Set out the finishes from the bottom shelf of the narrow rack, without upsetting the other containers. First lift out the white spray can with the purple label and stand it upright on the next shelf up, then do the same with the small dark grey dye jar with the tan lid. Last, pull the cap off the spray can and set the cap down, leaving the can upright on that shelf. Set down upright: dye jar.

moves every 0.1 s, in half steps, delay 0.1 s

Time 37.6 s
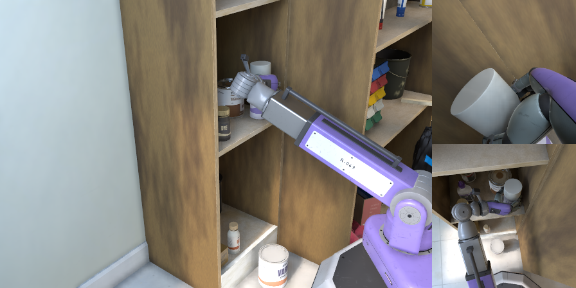C527 R536641639482533593598508517057t517509623i520580623m504582623r487583620l472578607e537636575

Rt500499500i500501500m500501500r500501500l500501500
hold
Ri500501500r500501500
Rt500501500m500501500r500501500l500501500
Rt500499500i500503500m500503500r500503500l500504499
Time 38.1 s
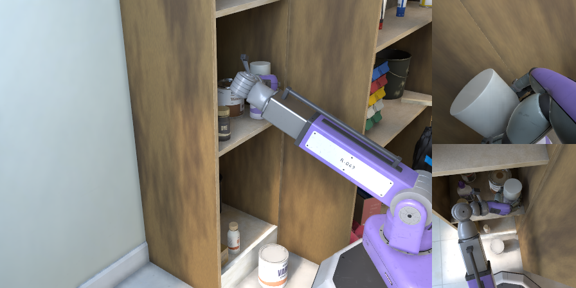C527 R536641639482534592598508517062t517505624i520582623m504583623r487584620l473579607e537636575

Rt499497499i500507500m500507500r500507500l500507498
Rt498495498i500509499m500509500r500510500l500510497
Rt498493498i501510499m500511500r500510500l500511496
Ri501508498m500509500r500508500
Rt500498500m500505500l499507497
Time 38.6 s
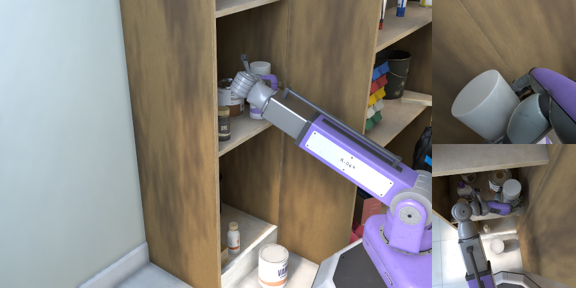C527 R536641639482534592598508516077t516500622i520591622m504593623r487595620l473590604e537636575

Rm500501500
Rr500499500
R500496500
R501484499497500497500
R501468499496498493500
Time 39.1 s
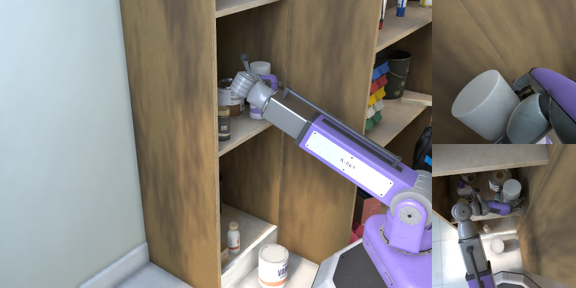C527 R536641639482534592598508516084t515498622i521596621m504597623r487598620l472597601e537635575

R500450497493498490500
R500444497491498489500
R500448497493498490500
R501462499494498492500
R501480499
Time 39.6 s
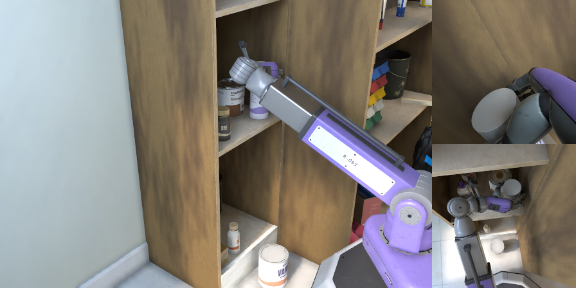C527 R536631638483541590598502518084t516498622i521596621m504597623r487598620l472597601e536625575

R501492499500500497500
hold
R500500500t499504500i500497501m500497500r500498500l500497501
Rt499507500i500493501m500494500r500494500l500495502
Rt500510500i500490502m500491500r500491500l500492503
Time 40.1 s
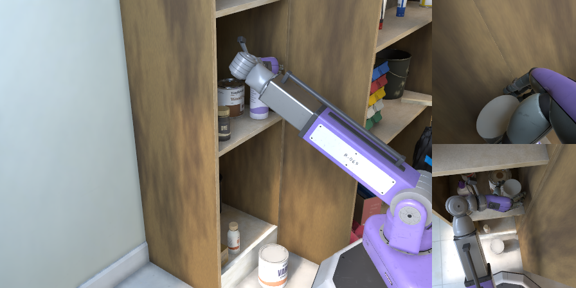C527 R536628638484542589598500518083t515498622i521596621m504597623r487597620l472596601e536622575

Rt500501500i500498500m499500500r500495500l500496502
Rt500510501i500499501m500501500l500499501
Rt501528498i499489501m500496500
Rt503545491i499479501m500489500
Rt502543489i499476500m500489499
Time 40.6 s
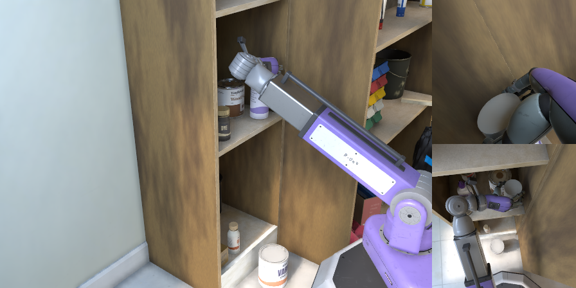C527 R536628638484542589598500518070t516506623i521591623m504592623r487590620l472590604e536623575

R500492500t502545486i499470499m500487498r500498500l500499500
R500478500i499469499r500495500l500496501
R500460500t502542487i500471499l500495501
R501448499t503538490i500477500m501490499r500496500
R503446500t503532493i500481501m501492499
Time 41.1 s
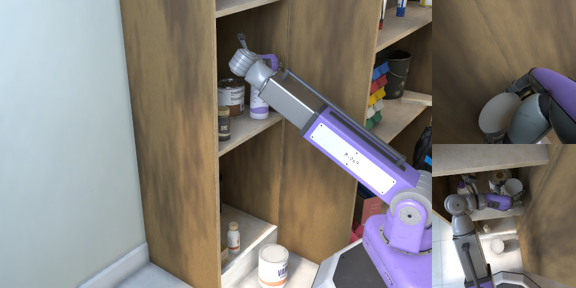C527 R536623638484542589598500518065t514508622i521589623m504588623r487588620l472586605e535617576

R500454500t502526495i499485501m500494499r500498500
R500466500t502521497i499487501m500495500r500499500
Rt501519497i499488501m500496500
hold
Ri500485501
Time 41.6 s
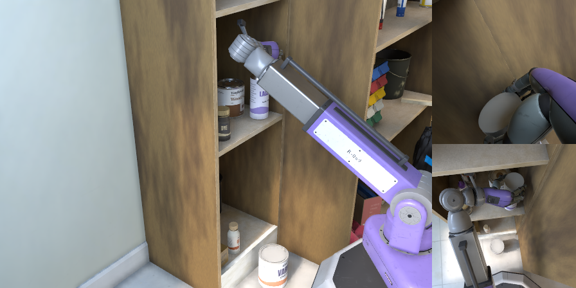C527 R536615638484542589598500518067t515508622i521591622m504589623r487588620l472585605e535611576

Rt501519498
R501498499t501521497i500484501m500495499
R501496496500494500500
R500494489500490500500t502523497i499486501
R494490475501484501500
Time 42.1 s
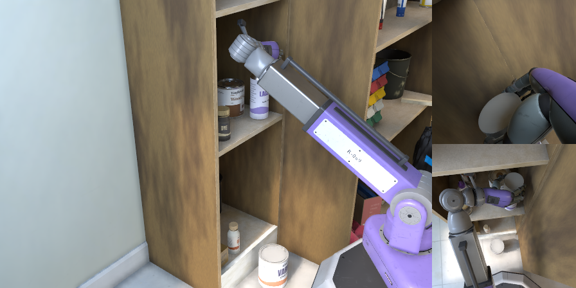C527 R536615637482542589598500520066t515507622i521589623m504588622r487588620l472585605e536611575

R485486461503480500500
R469486449504478498500i500485501m500495500
R456488442501478499500t502524497i500484501
R446500441500480500500
R449514444500482500500i499484501
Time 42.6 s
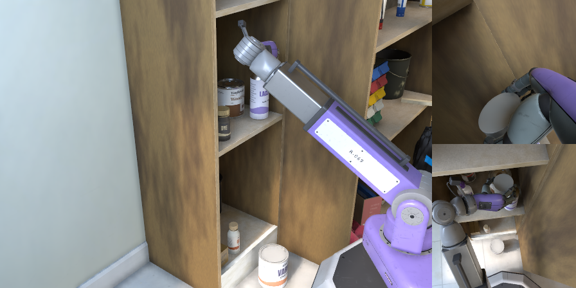C527 R530612628469541586594499535066t515507622i521590623m504588623r487588620l472585605e538610565

R458534455500488500500
R472550466499492501500
R487570479t503525496
R498586484497498500500
R510596490t503526496i499483501r500498500
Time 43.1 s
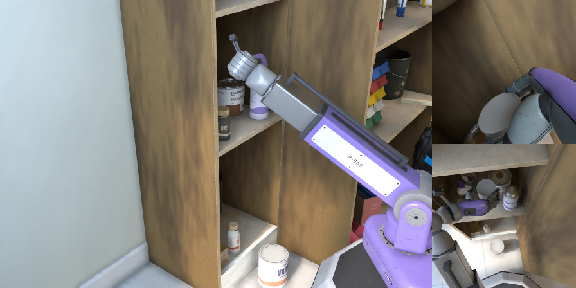C527 R520622617461541582590499543066t515507622i521590623m504588623r487588620l472585605e535618555

R518594492t503527496m500494500
R529584492497498500500i499482501
R536572490497496500500t502528495
R531558493
R517550497499496499500
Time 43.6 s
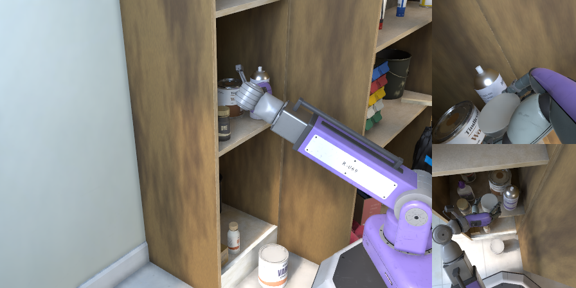C527 R525644615459542581589500545066t516507622i521590623m504587623r487587620l472585605e542637552

R493544502500494500500
R473544508500492500500t501527496
R462544511500492500500
R464546510
R476542505497496500500t502526496i500483501m501495500
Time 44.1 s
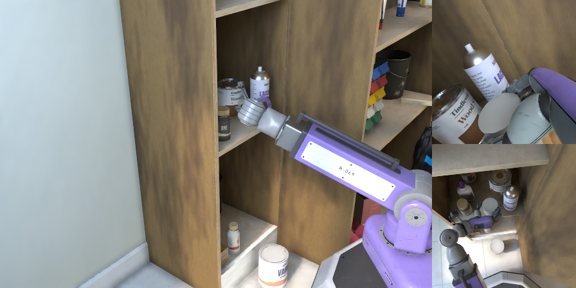C527 R523655616455541579587500549066t515507622i521590623m504587623r487587620l472585605e543647552

R489536500
R497526500
R500516500500500500500t501525496i500484501
R501508501
hold
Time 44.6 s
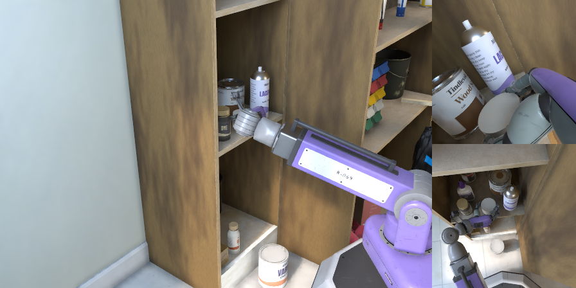C527 R519664616454542578586500551066t515507622i521590623m504588623r487587620l472585605e541654553

hold
hold
Rt501512499i499492501m500498500r500499500
Rt501500500i499500500m499500500r500499500
Rt500499500i500501500m500501500r500501500
Rl500501500
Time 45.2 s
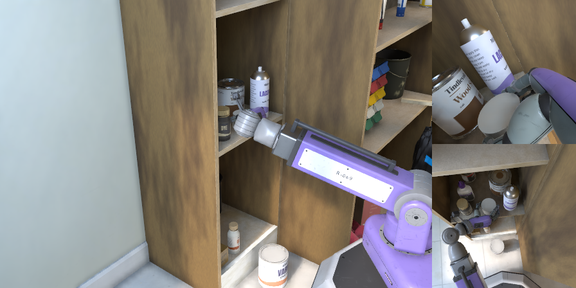C527 R519664616454542578586500551069t516506623i521591623m504588623r487587620l472585605e541654553

Rt499500500i501500500m501501500r500502500l500502500
Rt500499500i500501500m500502500r500502500l500502499
Rt500495500i500504499m500505500r500506500l500505498
Rt500491499i500508498m500508500r500509500l500509496
Ri500507498r500508500l500509497
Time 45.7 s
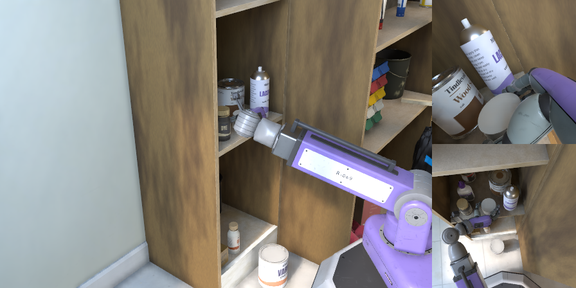C527 R519664616454542578586500551076t515502623i522594622m505592623r487592620l472589604e541654553

Rt500497499i499503499l500508497
Ri499499500
Rt500501500
R504494493l500499500
R511488483
R517478470l500498501
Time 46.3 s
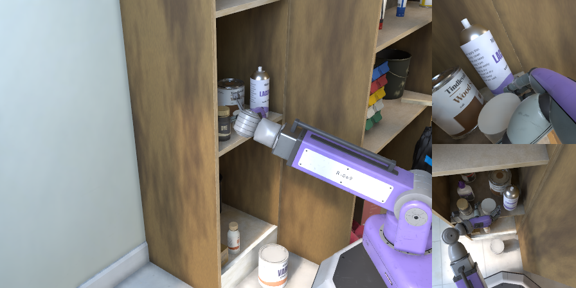C527 R520664615454542578586500551085t515497622i521597621m505597623r487598620l472598600e542653552

R524472457l500498501
R532468442500506500500l500498501
R536468432500514500500l500500501
R535470431500520500500l500500501
R531476438500520500500
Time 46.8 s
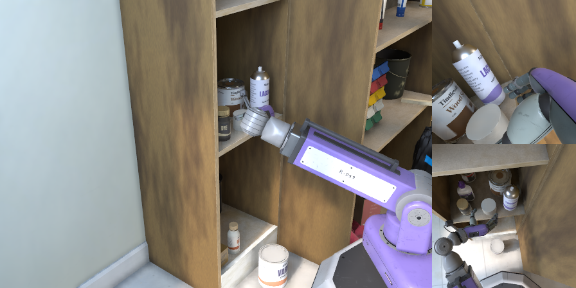C527 R526657604457542580588500547085t515497622i521597621m505597623r487598620l472596601e546649543

R525482450500518500500l500501500
R520486461500514500500
R512490476
R505496491500504500500
hold
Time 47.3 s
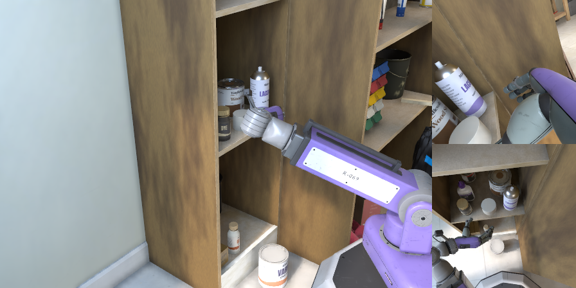C527 R532653592468542585593500536085t515497622i521597621m505597623r487598620l472597601e546645534

hold
hold
hold
hold
hold
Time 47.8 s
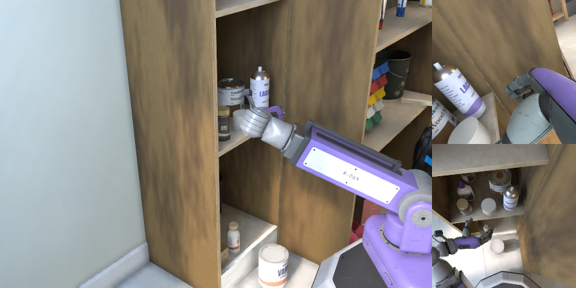C527 R532653592468542585594500535085t515497622i521597621m505597623r487598620l472597601e545645534

hold
hold
hold
hold
hold
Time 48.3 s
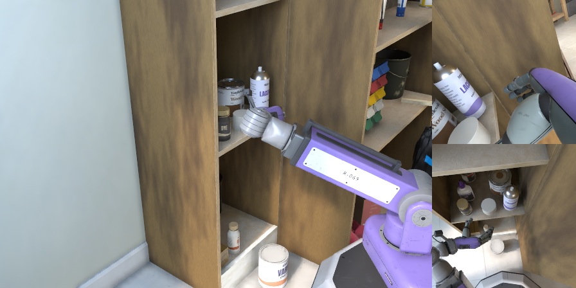C527 R532653592468542585594500535085t515497622i521597621m505597623r487598620l472597601e545645534

done
